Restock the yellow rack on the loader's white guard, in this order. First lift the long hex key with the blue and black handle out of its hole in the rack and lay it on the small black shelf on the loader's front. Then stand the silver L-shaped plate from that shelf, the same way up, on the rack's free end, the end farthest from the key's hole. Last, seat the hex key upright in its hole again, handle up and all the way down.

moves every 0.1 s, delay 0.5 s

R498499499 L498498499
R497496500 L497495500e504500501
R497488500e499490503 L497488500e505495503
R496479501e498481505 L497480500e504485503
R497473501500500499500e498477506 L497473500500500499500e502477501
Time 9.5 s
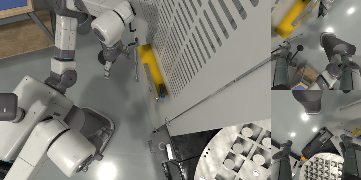C573 R468655242500600500548500587126t500425646i512574647m488574647e398640193 L481664330500600500452500412126t500575645i512426647m488426647e426649393

R497473500e500477507 L497472500e502476500
R498475498e500479506 L498474499500500500500e503477500
R500480498e500480503 L500480498e503479501
R501490497e501485499 L501490498e503486503
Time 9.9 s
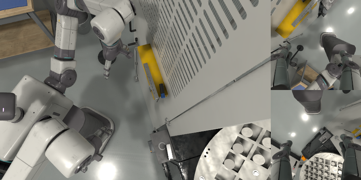C573 R468652242500600500548500588126t500425646i512574647m488574647e398639193 L481661330500600500452500412126t500575645i512426647m488426647e427648393

hold
hold
hold
R497497500500500500500
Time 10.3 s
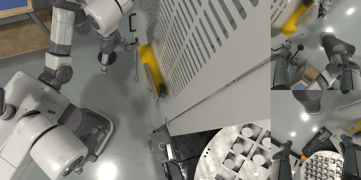C573 R467641243501600500548500588126t500425646i512574647m488574647e396629195 L480650330500600500452500412126t500575645i512426647m488426647e428638393

hold
R490501496e493495495 L499504493497499501500e498499500
R480505489e481491483 L503513483492498502500e498500501
R468508481e473493468 L506525469485495504500e507510506
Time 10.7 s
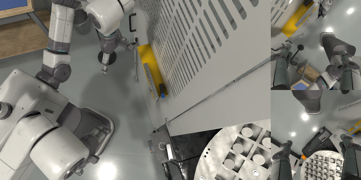C573 R468640242500600500548500587126t500425646i512574647m488574647e396625194 L481649330500600500452500412126t500575645i512426647m488426647e428634394

R459511475e469498459 L505534455478493507500e519524511
R454514472e466503455 L503536445472490511500
R453515472e465506458 L499531442470488514500e530543514
R456513475e467508464 L494522444471487517500e528544513
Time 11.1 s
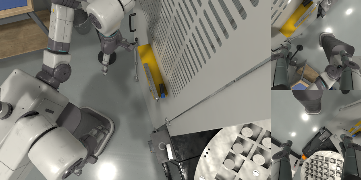C573 R466641241500600500548500588126t500425646i512574647m488574647e395625194 L481651328499600497452497412126t500575645i512426647m488426647e428634394

R460512478e470508469 L491514447472486519500
R468509482e476508477 L489505451473485521500
R476506487e483506485 L489498455475485522500
R485503492 L490493458476485525500
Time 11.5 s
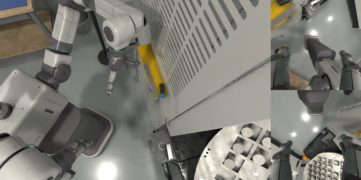C573 R450646231501600500548500587126t500425646i512574647m488574647e382623177 L483664308490593465465464414126t500575645i512426647m488426647e434642397

R493500496 L493488462477486526500
L496484468478486527500
L499482472479486527500
L502480476481486527500
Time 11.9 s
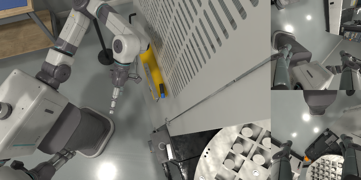C573 R436651223501600500548500588126t500425646i512574647m488574647e369627164 L480669286478569431496428431126t500575645i512426647m488426647e443657401

L506479479482486528500
L510480483483486529500
R497499499 L515482486484486529500
L520485489485485530500
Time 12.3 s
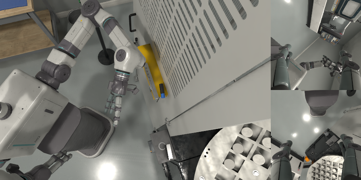C573 R434652221500600500548500587126t500425646i512574647m488574647e366628161 L479662270476529407542417463126t500575645i512426647m488426647e450676402

L525489492487485530500
L528496494489484531500
L530500495491484530500
L532507497493482531500
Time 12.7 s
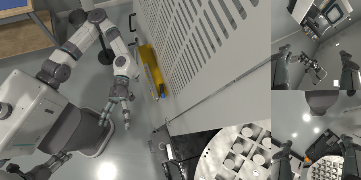C573 R434652221500600500548500587126t500425646i512574647m488574647e366628161 L483655263487502401574433489126t500575645i512426647m488426647e453686401

L532511499494481530500
L532519503496480530500
L532525507499479529500
L531532512503478528500
